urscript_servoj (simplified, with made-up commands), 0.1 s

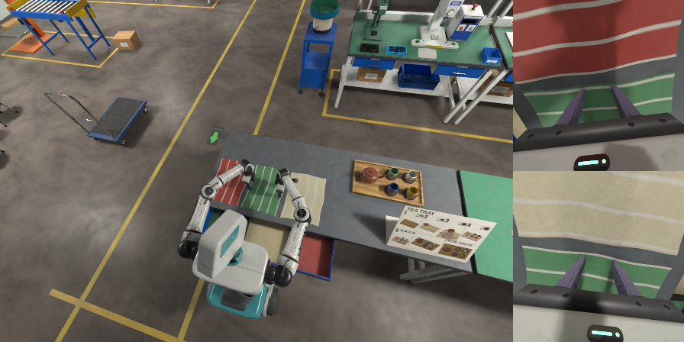R joints 91 11 -102 48 -78 80 -53, 611 -112 814, 0 5 -100, -100 4 0, 62. L joints 96 6 -118 41 -63 76 -62, 620 107 814, 0 -5 -100, 100 -4 0, 62. Torso joints 282. Base. Camera -84 -253 2284, 48 21 -85, 27 -96 -8
right: servoj([1.5960, 0.1975, -1.7878, 0.8332, -1.3675, 1.3982, -0.9166])
right: rq_move(132)
left: servoj([1.6746, 0.1065, -2.0509, 0.7242, -1.0973, 1.3241, -1.0743])
left: rq_move(131)
set_torso([0.282])
set_base([0.000, 0.000, 0.0000])

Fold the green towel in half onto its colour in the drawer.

right: servoj([1.5883, 0.1922, -1.7891, 0.8242, -1.3669, 1.3950, -0.9210])
left: servoj([1.6667, 0.1049, -2.0525, 0.7211, -1.0993, 1.3178, -1.0754])
